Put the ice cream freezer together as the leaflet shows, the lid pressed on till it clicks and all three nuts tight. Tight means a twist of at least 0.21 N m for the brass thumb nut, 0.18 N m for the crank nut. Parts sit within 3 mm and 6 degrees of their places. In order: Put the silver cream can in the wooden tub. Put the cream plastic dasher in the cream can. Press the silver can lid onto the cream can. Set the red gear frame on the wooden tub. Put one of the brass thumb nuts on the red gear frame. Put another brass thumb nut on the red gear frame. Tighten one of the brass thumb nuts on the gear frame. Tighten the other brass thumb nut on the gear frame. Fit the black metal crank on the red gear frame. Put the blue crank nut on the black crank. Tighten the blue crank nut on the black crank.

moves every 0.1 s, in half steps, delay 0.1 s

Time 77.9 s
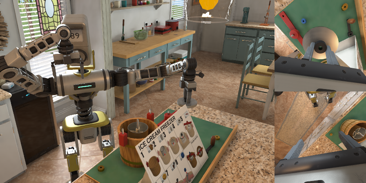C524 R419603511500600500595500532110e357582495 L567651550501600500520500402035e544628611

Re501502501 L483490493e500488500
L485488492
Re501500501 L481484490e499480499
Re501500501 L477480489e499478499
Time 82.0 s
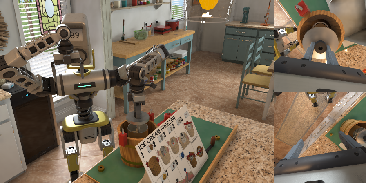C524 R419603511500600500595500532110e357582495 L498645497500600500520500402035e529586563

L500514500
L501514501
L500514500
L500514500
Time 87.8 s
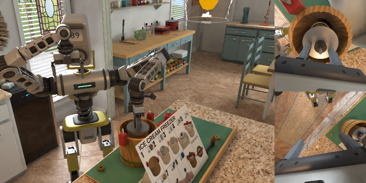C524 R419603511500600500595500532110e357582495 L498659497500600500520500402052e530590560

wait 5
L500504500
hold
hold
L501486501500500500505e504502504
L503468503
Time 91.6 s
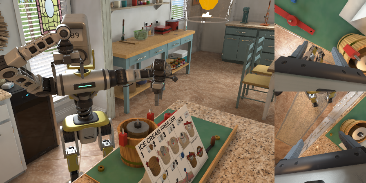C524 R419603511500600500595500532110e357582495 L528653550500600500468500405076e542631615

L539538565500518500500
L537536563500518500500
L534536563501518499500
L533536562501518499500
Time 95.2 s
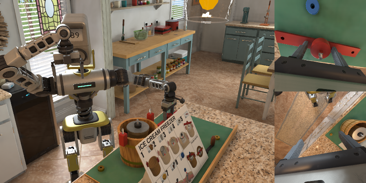C524 R419603511500600500595500532110e357582495 L549701587500600500437500422075e509660645

L500500500499500499460
L500500500499500499460
L501500501501500499490
L501500501500500500490
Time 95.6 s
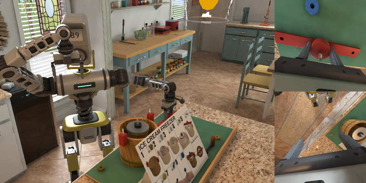C524 R419603511500600500595500532110e357582495 L549701587500600500437500422054e509660645

L501500501500500500490
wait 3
L499496501
L499494501
L500488500
L499482499
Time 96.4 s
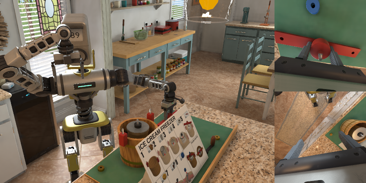C524 R419603511500600500595500532110e357582495 L549701587500600500437500422054e508660646

L499478499
L500474500
L500472500
L497472500
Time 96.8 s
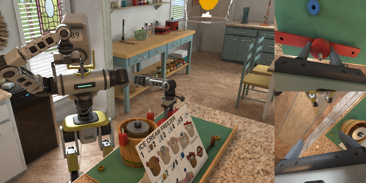C524 R419603511500600500595500532110e357582495 L549697587500600500437500422054e509659645

L499476499
L500478500
L501482499
L500486500
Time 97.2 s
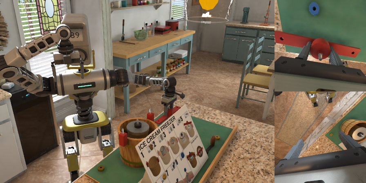C524 R419603511500600500595500532110e357582495 L549692587500600500437500422054e510658645

hold
L500496500
L500496500
hold
L499494499
L496488493
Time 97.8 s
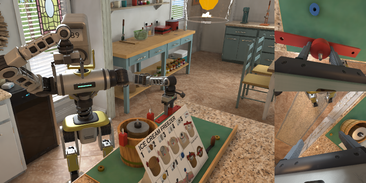C524 R419603511500600500595500532110e357582495 L549691587500600500437500422054e511658645

L494478484496500498500
L492468473492500499500
L488458465490498501500
L487452464492498499500
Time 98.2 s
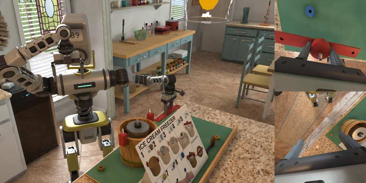C524 R419603511500600500595500532110e357582495 L548687583500600496437497422054e513658643

L485450465490498498500
L484450466492500499500
L481452466494500500500
L479456465496500501500
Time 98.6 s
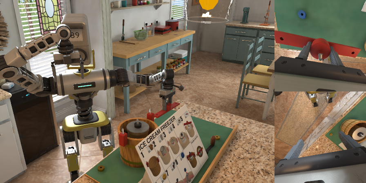C524 R419603511500600500595500532110e357582495 L544676575501599489438492422054e519658639

L478456463e535474479
L478456466497498500500
L475456469497498500500e532468479
L476456467496500501500
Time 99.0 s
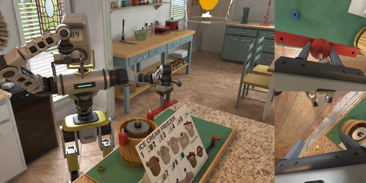C524 R419603511500600500595500532110e357582495 L539667567501599487439490422054e526653634

L477456465
L478456466497500500500
L478456469497500500500e529464472
L478454469496500501500
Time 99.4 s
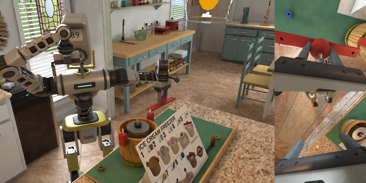C524 R419603511500600500595500532110e357582495 L534658560500599485439488422054e533646628

L476456467
L475460466
L474464464500498500500
L470468463501498501500
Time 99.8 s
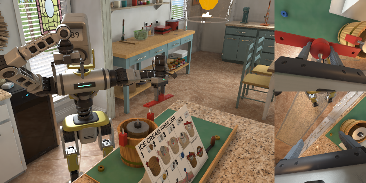C524 R419603511500600500595500532110e357582495 L529649553500599484439487422054e539638621

L467474460503500500500
L467476460504500502500
L469476458506500500500
L470478457506500500500
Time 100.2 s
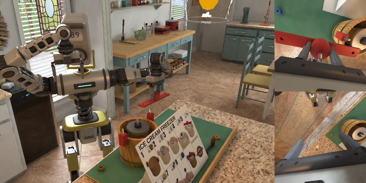C524 R419603511500600500595500532110e357582495 L522644544499599487440489421054e544628610

L469482456
L467486454504500502500
L466490455506500500500e499446453
L467492457506498498500
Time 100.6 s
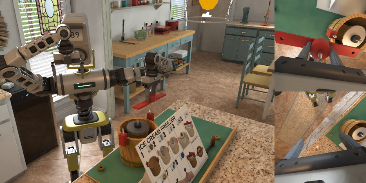C524 R419603511500600500595500532110e357582495 L515641534499600491440492420054e546618599

L467492457504498499500
L466494455506500500500
L467496454506500500500e483450451
L466496453504500499500
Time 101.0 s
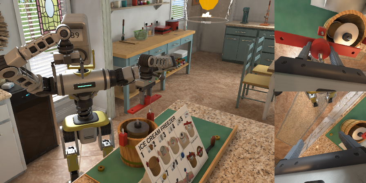C524 R419603511500600500595500532110e357582495 L508641524499600496440496420054e544607587

L466494453504500499500
L465496454504500499500
L466500455503500500500
L467502457
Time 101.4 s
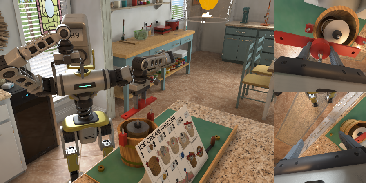C524 R419603511500600500595500532110e357582495 L501640515500600499441500420054e540598576

L469502456500500500500
L473502460
L478500466e484496464
L484500476
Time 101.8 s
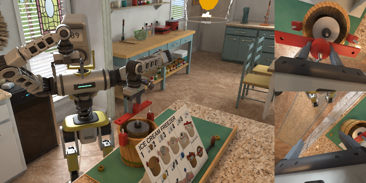C524 R419603511500600500595500532110e357582495 L495642505500600500441500420054e535594565

L490500485
hold
hold
hold
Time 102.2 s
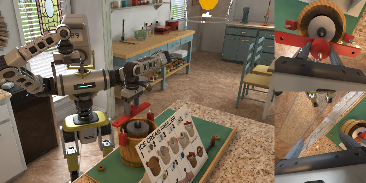C524 R419603511500600500595500532110e357582495 L492642502500600500441500420054e533594561

hold
L506496495
L513496491
L519498488
L522500486
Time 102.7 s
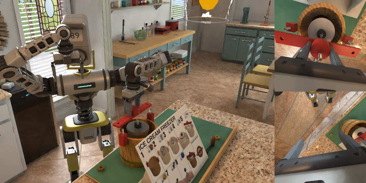C524 R419603511500600500595500532110e357582495 L494642500500600500441500420054e533594561

L519500488
L513500491
L507502496
L503504497
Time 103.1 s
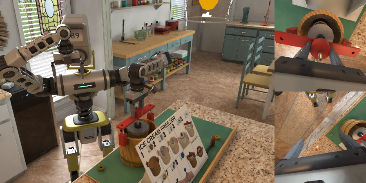C524 R419603511500600500595500532110e357582495 L498643498500600500441500420054e533595561

hold
hold
hold
L499498499
L499500499
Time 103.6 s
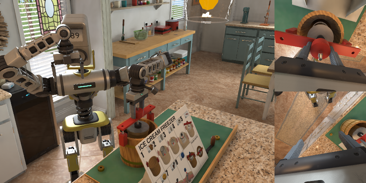C524 R419603511500600500595500532110e357582495 L498644498500600500441500420054e533595561

L500502497
L500502500
L500502500
L500504500
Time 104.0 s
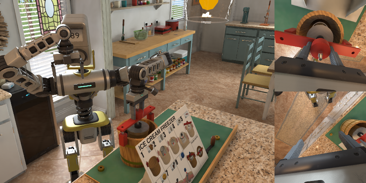C524 R419603511500600500595500532110e357582495 L498645497500600500441500420054e533595560

L500504500
L499504501
L499502501
L499502501
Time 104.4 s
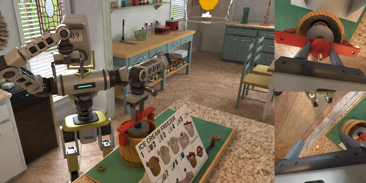C524 R419603511500600500595500532110e357582495 L498647497500600500441500420054e534596560

L500500500
hold
hold
hold
L499502501
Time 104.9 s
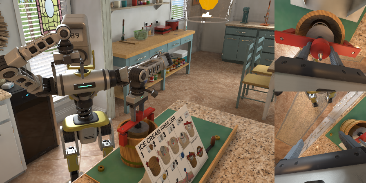C524 R419603511500600500595500532110e357582495 L498647497500600500441500420054e534596560

L501506501
L500508500
L500506500
L499506501
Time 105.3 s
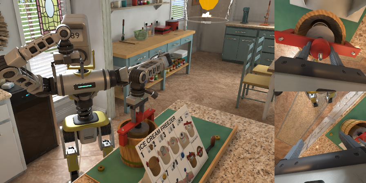C524 R419603511500600500595500532110e357582495 L498649497500600500441500420054e534596560

L499506501
L500506500
L501504499
L500502500
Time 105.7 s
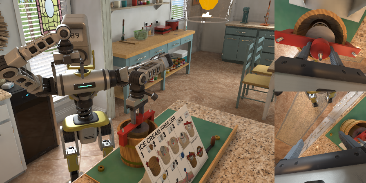C524 R419603511500600500595500532110e357582495 L498651497500600500441500420054e534597560

Le503508497
L501502501
hold
hold
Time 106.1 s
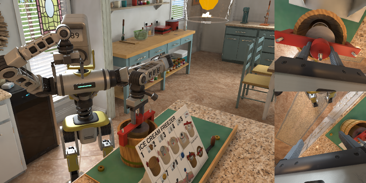C524 R419603511500600500595500532110e357582495 L498651497500600500441500420054e535598560

hold
L500498500
L500498500500500500521
hold
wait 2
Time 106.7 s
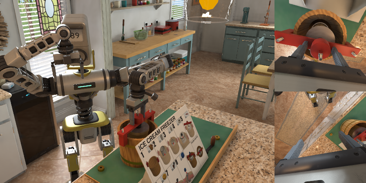C524 R419603511500600500595500532110e357582495 L498651497500600500441500420075e535598560

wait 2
R505508493500498500500 L504484499
R509518486500494500494e499504496 L509464498
R512530481500490500500e495502497 L516446497
R516538475500488500496e493502498 L521438500500500500503
